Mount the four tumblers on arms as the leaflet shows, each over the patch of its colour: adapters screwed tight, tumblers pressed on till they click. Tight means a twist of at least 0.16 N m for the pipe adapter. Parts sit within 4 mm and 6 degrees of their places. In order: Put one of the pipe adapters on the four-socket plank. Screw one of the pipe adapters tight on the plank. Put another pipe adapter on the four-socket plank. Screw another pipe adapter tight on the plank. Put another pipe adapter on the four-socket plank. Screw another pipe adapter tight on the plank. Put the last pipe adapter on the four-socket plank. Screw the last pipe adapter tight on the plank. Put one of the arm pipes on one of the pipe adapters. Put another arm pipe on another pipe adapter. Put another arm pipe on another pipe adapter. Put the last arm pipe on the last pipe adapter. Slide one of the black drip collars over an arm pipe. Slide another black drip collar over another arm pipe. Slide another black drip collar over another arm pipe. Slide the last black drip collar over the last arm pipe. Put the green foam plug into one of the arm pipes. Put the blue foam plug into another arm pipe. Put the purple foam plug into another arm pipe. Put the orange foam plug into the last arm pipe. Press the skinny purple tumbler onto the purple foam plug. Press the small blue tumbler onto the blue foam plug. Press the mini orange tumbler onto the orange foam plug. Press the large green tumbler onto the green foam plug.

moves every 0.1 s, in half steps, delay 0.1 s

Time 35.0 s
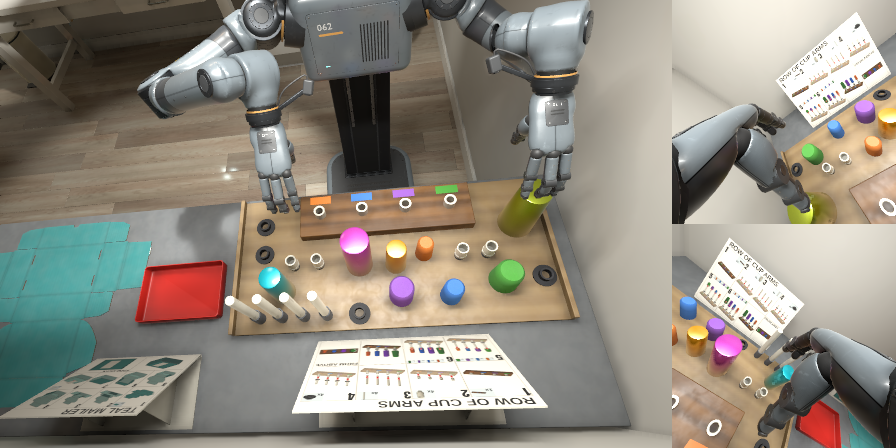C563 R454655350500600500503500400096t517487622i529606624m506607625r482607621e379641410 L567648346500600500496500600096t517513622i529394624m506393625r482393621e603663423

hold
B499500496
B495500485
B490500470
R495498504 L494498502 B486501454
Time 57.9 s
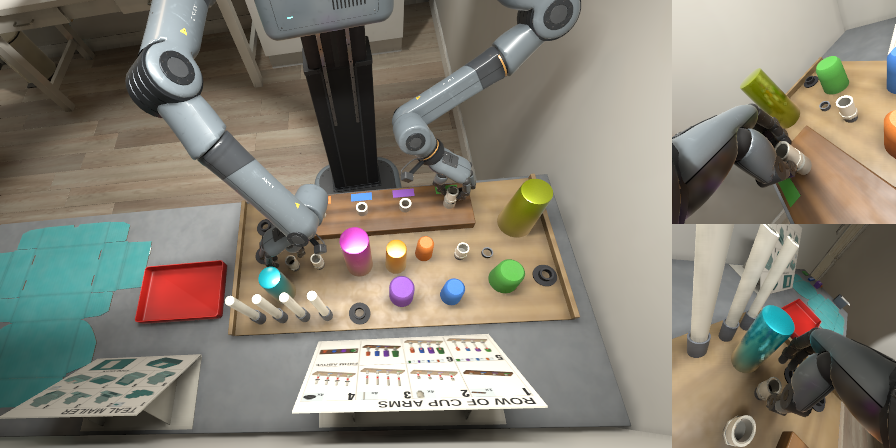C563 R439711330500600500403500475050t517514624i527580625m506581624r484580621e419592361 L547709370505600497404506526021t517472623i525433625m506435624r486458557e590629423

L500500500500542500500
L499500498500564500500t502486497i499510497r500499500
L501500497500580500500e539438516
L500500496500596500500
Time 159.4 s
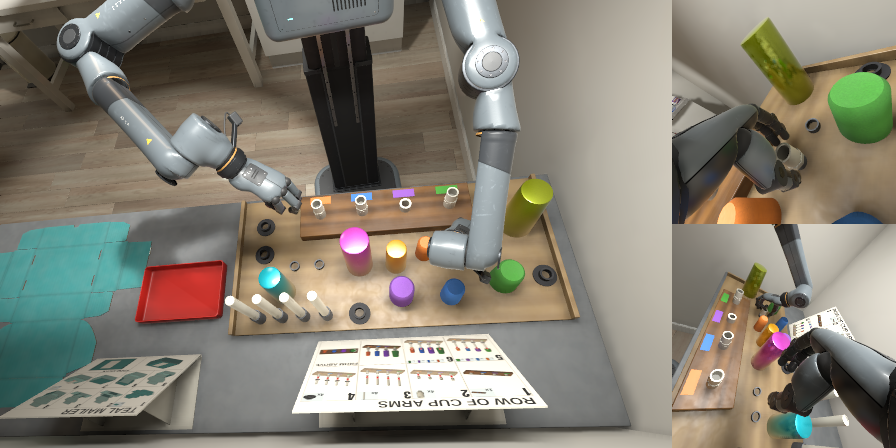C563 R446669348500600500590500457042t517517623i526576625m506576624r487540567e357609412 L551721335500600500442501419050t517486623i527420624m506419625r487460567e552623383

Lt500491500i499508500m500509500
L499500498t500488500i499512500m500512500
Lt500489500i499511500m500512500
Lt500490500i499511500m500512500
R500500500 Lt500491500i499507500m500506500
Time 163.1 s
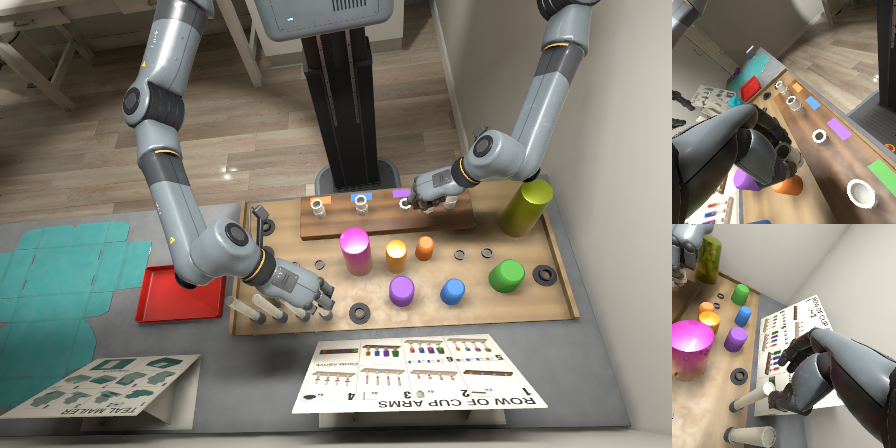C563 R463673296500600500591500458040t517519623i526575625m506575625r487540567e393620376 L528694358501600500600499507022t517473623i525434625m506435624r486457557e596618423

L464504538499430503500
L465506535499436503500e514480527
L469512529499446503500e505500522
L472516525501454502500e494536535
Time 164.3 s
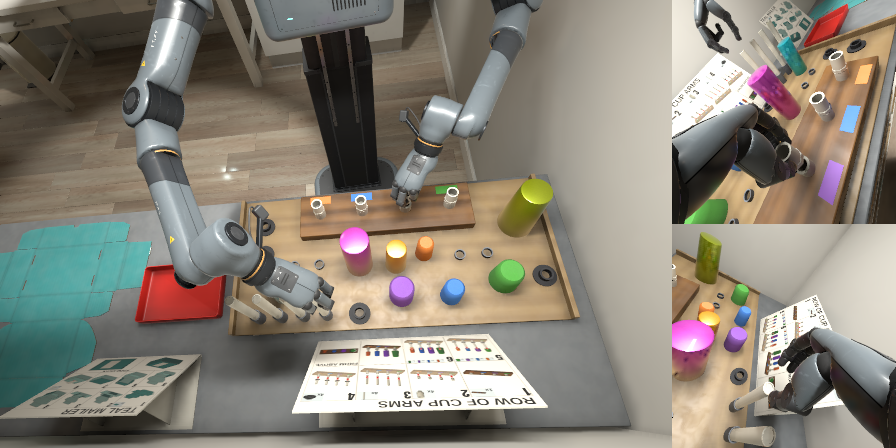C563 R463673296500600500591500458040t517519623i526575625m506575625r487540567e393620376 L517704369499600499558501582022t517473623i525434625m506436625r486457557e586640456

Lm500503499
hold
hold
L502504499501500497500
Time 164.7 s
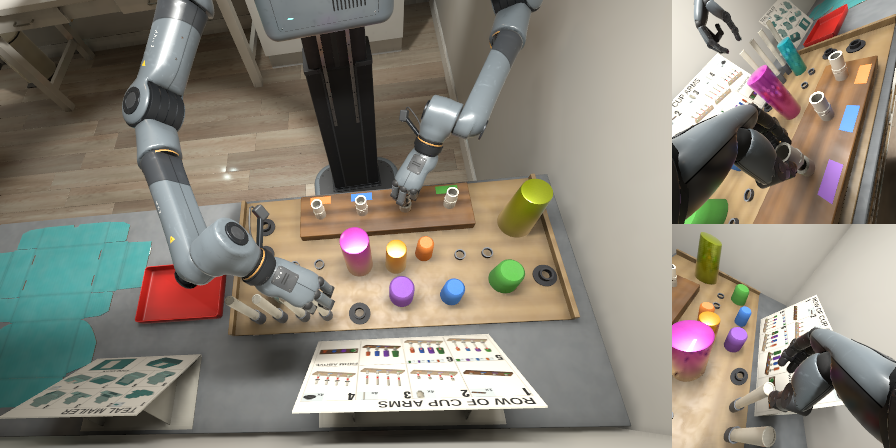C563 R463673296500600500591500458040t517519623i526575625m506575625r487540567e393620376 L517704369499600499558501582022t517473623i525434624m506436625r486457557e586640456

L504506498e490508507
L503506501e485512511
L499508503e486514513
L500508500e485512511
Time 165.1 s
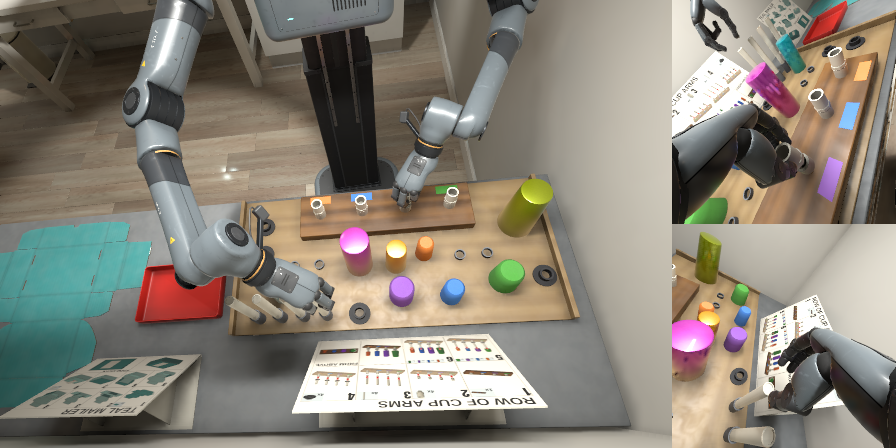C563 R463673296500600500591500458040t517519623i526575625m506575625r487540567e393620376 L517706369500600500558500582022t517473623i525434624m506436625r486457557e584642457

L500510500e484512509
L500512500e486510508
L500512500e488510507
L500510500e490508507
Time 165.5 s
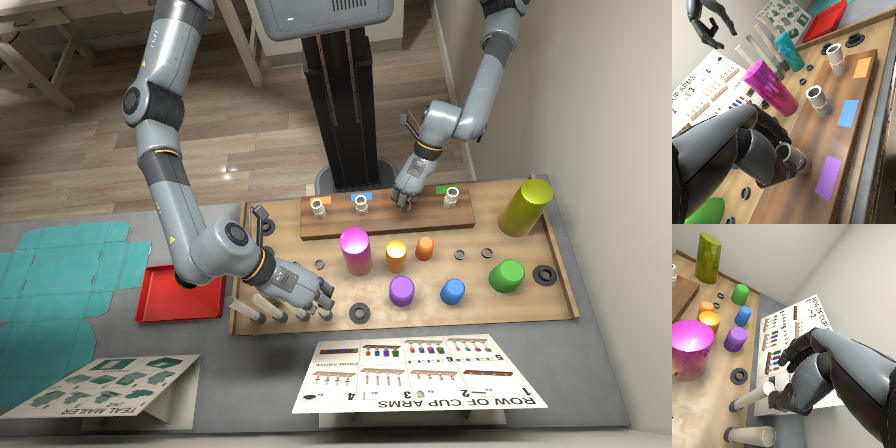C563 R463673296500600500591500458040t517519623i526575625m506575625r487540567e393620376 L517708369500600500558500582022t517473623i525434624m506436625r486457557e581644460

L501510502e490508507
L500500500t502490498
Lt502488498i500506499m500504499
L500500500
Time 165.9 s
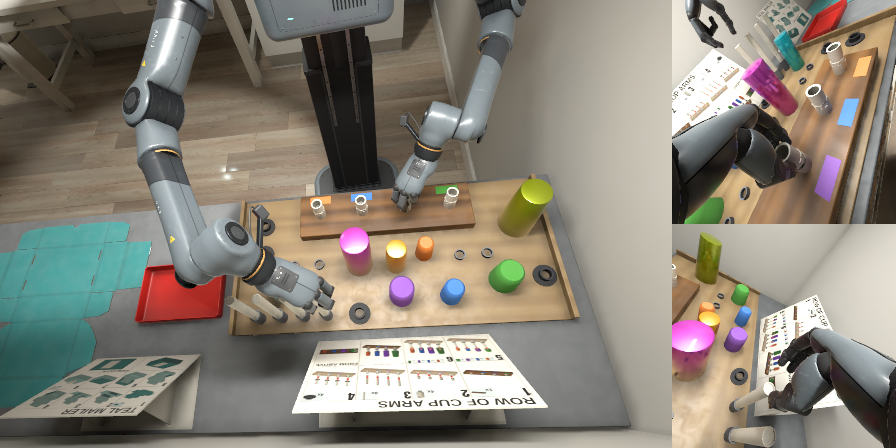C563 R463673296500600500591500458040t517519623i526575625m506575625r487540567e393620376 L517708369500600500558500582022t517473623i525434624m506436625r486457557e579645461

Lm500504498
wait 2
L500500500500502500500t501490497
L498500501500518500500t501492498m500504499e505498491
L498500501500540500500e513492475
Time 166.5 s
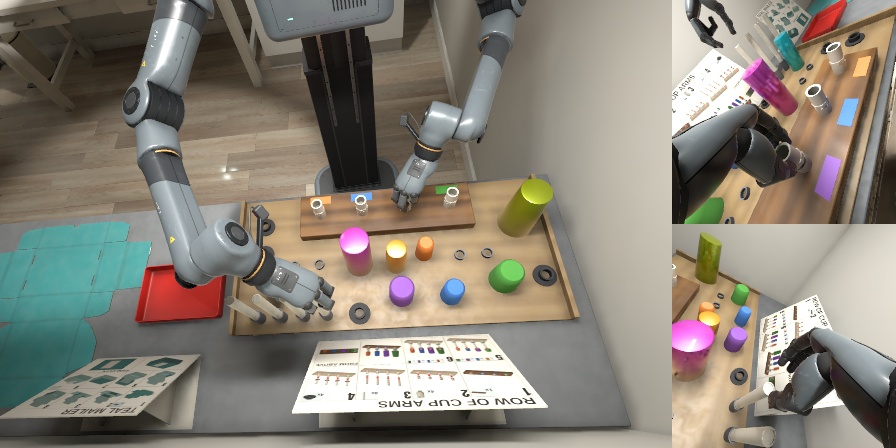C563 R463673296500600500591500458040t517519623i526575625m506575625r487540567e393620376 L517708369500600500558500581022t517473623i525433625m506435624r486457557e579645460

L498500501500564500500
L498500501500580500500
L500500500502594499500t501490498
L498500501502604499500t501489497m500504498
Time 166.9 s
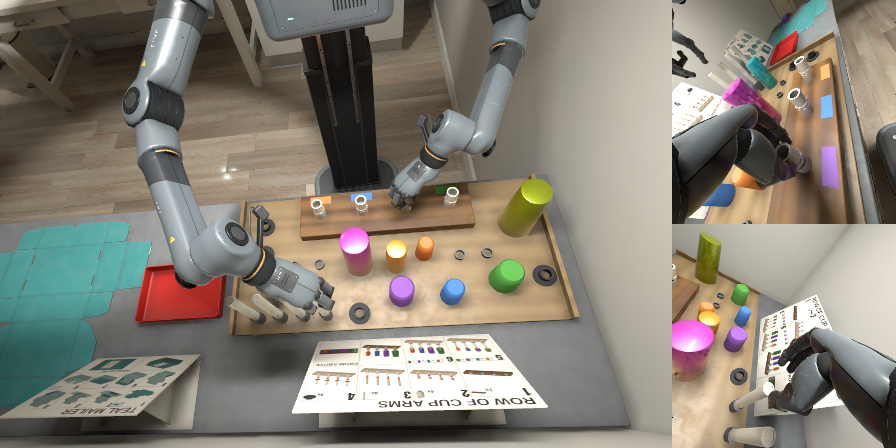C563 R463673296500600500591500458040t517519623i526575625m506575625r487540567e393620376 L517708369500600500587500549022t517473623i525434625m506436625r486457557e584642451

L499500503500610500500t502487497i499508498m500505498
L499500503500610500500t502486497
L499500503500610500500
L499500503502610499500
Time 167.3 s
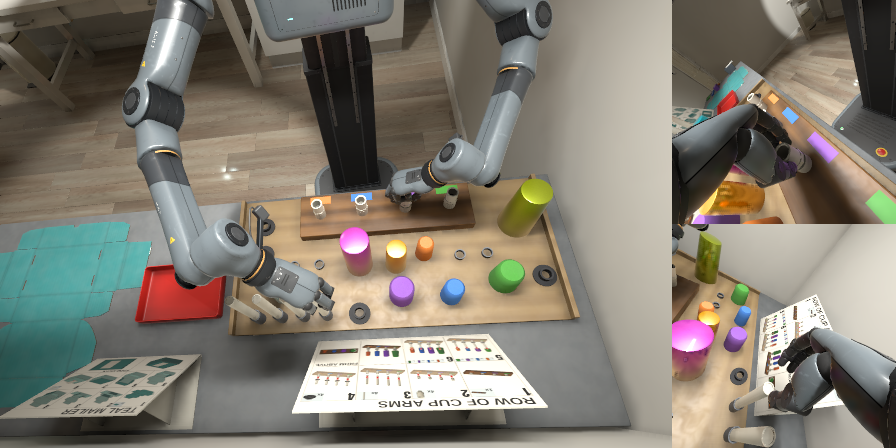C563 R463673296500600500591500458040t517519623i526575625m506575625r487540567e393620376 L517709369500600499596500473022t517473623i525434625m506436624r486457557e583640430

L499500503502608499500
L499500503499608498500
L499500503499608498500
L499500503499610498500
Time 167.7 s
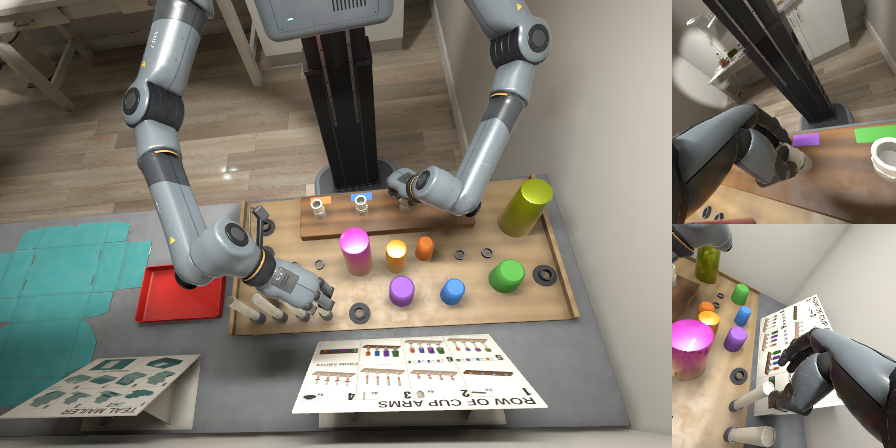C563 R463673296500600500591500458040t517519623i526575625m506575625r487540567e393620376 L517709369499600500546500411022t517474624i525434624m506436624r486457557e576637410

L499500503500610500500
L499500503500610500500e467464440
L499500503499608498500e473456442
L498500501499610498500e475448443
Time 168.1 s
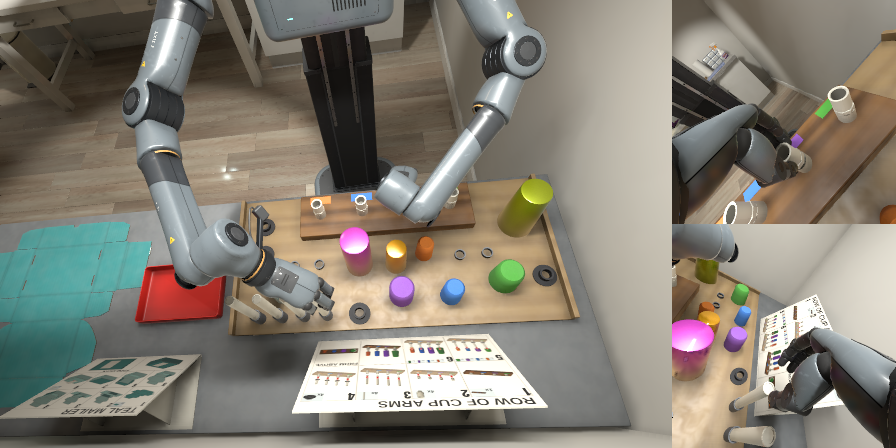C563 R463673296500600500591500458040t517519623i526575625m506575625r487540567e393620376 L518709369499600500468500405022t518474624i525434625m506437624r486457557e568631397

L498500501499608498500e478448450
L500500500500608500500
L500500500500608500500t500486496
L500500500500610500500
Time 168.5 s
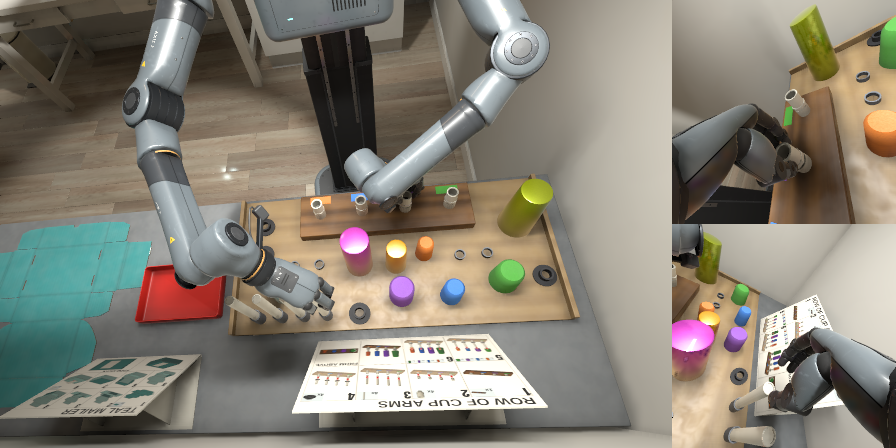C563 R463673296500600500591500458040t517519623i526575625m506575625r487540567e393620376 L518709369500600500409500458021t518473624i525434625m506436624r486457557e564620387

L499500498499608498500
L499500498499608498500
L499500498500608500500
L497500499500606500500
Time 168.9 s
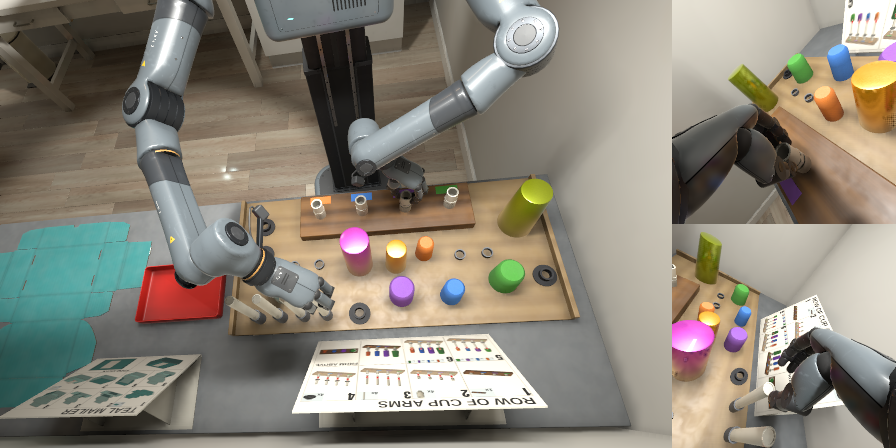C563 R463673296500600500591500458040t517519623i526575625m506575625r487540567e393620376 L518709369500600500407500538021t517473623i525434625m506436624r486457557e565610382

L497500499500592500500
L497500499500572500500
L497498499500542500500
hold
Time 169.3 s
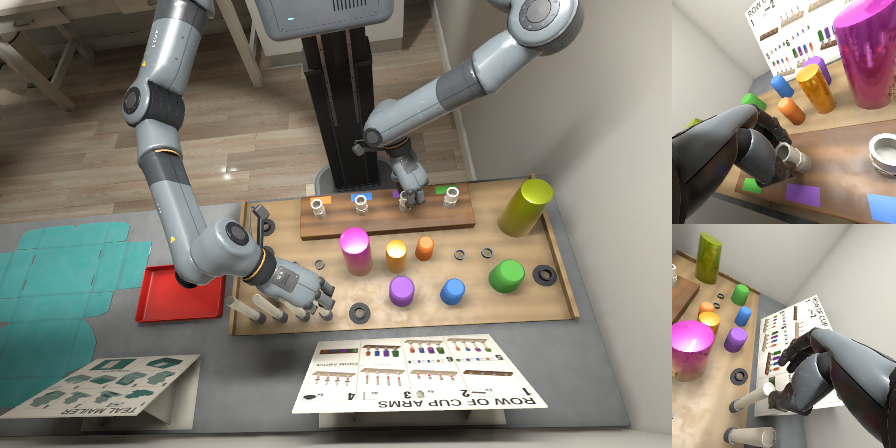C563 R463673296500600500591500458040t517519623i526575625m506575625r487540567e393620376 L518709369500600500452500588021t516473623i525434625m506436624r486457557e568599381

hold
L500500500500492500500t501490498i500506499m500504499
L500500500500486500500t500497499i500502499m500501499
L501500502500478500500t500501500i500499500m500499500
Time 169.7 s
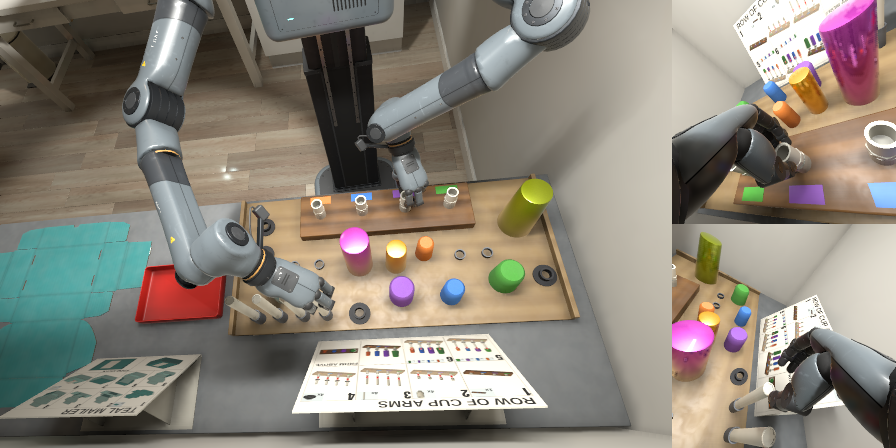C563 R463673296500600500591500458040t517519623i526575625m506575625r487540567e393620376 L518709369500600500457500590022t516473623i525434625m506435625r486457557e568598381

L501500502500472500500m500499500
L501500502500458500500t501502500i500498500m500499500
L501500502500442500500t501502500i500498500m500498500
L500500500500426500500t501505500i501494500m500493500r500501501
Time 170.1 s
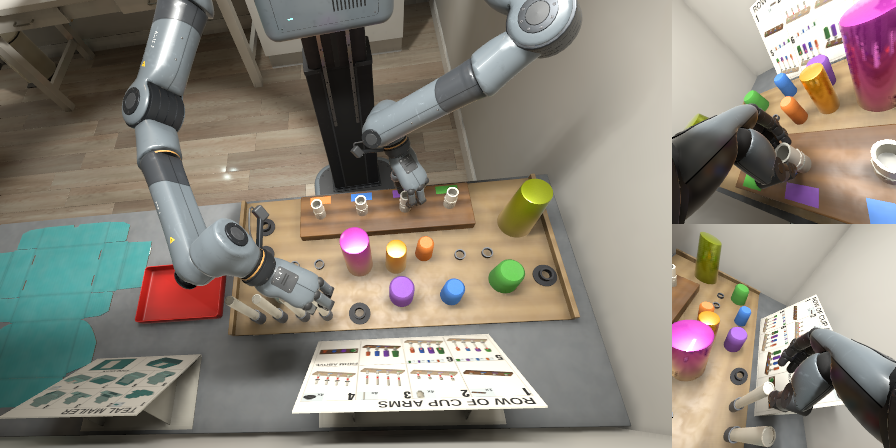C563 R463673296500600500591500458040t517519623i526575625m506575625r487540567e393620376 L518709369500600500439500579026t516475623i525432625m506433625r486457557e567601381

L500500500500412500500t500507500i501493500m500491500r500501505
L500500500500402500500r500503507
L501500502501394502500t500503500r500502507
L499502503501392502500r500501505
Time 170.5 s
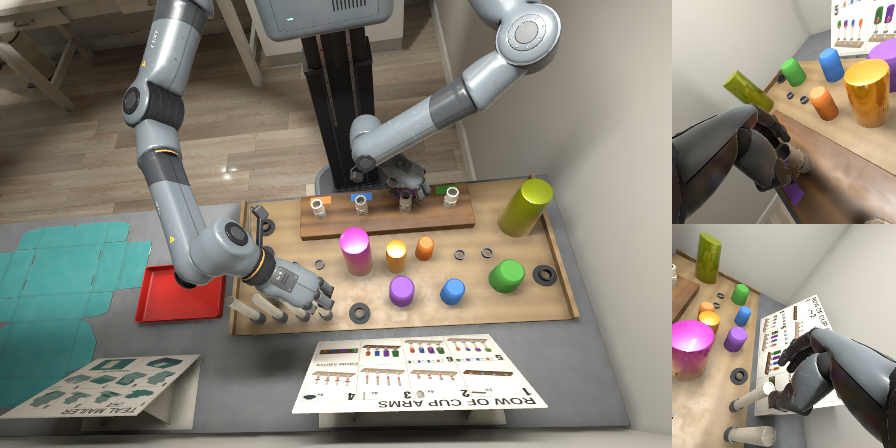C563 R463673296500600500591500458040t517519623i526575625m506575625r487540567e393620376 L518709369500600500404500527040t516481623i526425625m506425625r487459561e565611383

L501502502500392500500
L500500500500394500500
L500500500501394502500
L500500500501394502500e520538535
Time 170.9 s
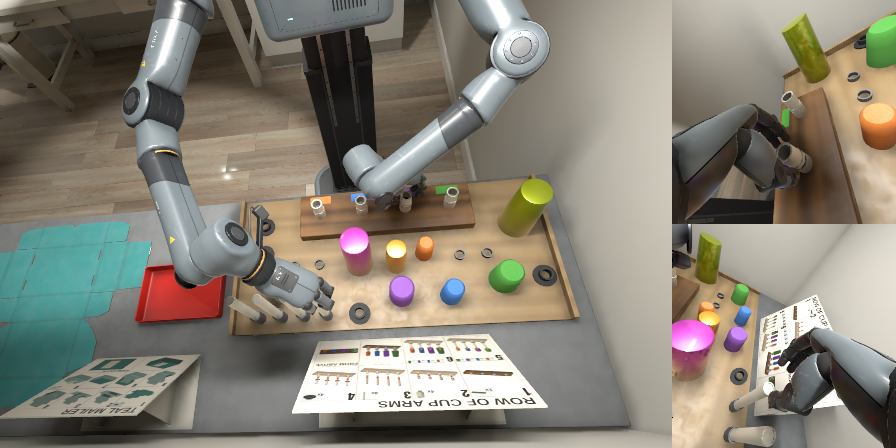C563 R463673296500600500591500458040t517519623i526575625m506575625r487540567e393620376 L518709370500600500414500449042t516482623i526424625m506424625r487460566e564621387

L502500499500394500500
L502500499500392500500
L500500500498392501500
L502502499498390501500
